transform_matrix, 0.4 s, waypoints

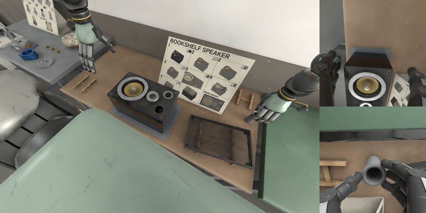R 600 -238 81, 0 0 -100, -99 -11 0, 42, tips 0 -28 144, 23 23 146, 0 32 147, -23 23 145. L 362 494 263, -1 0 -100, 100 6 -1, 126, tips 0 76 145, 23 -74 147, 0 -74 147, -23 -74 146. Base. Camera 113 37 590, 45 27 -85, 52 -85 0
right matrix: 0.113 -0.994 -0.004 0.600 -0.994 -0.113 -0.001 -0.238 0.001 0.004 -1.000 0.081; gripper: 0.042; thumb: 0.000 -0.028 0.144; index: 0.023 0.023 0.146; middle: 0.000 0.032 0.147; ring: -0.023 0.023 0.145
left matrix: -0.062 0.998 -0.011 0.362 0.998 0.062 -0.002 0.494 -0.001 -0.011 -1.000 0.263; gripper: 0.126; thumb: 0.000 0.076 0.145; index: 0.023 -0.074 0.147; middle: 0.000 -0.074 0.147; ring: -0.023 -0.074 0.146
base: 0.000 0.000 0.000

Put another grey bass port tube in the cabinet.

right matrix: 0.113 -0.994 -0.003 0.600 -0.994 -0.113 -0.001 -0.238 0.001 0.004 -1.000 0.117; gripper: 0.028; thumb: 0.000 -0.019 0.142; index: 0.023 0.021 0.145; middle: 0.000 0.019 0.144; ring: -0.023 0.021 0.145
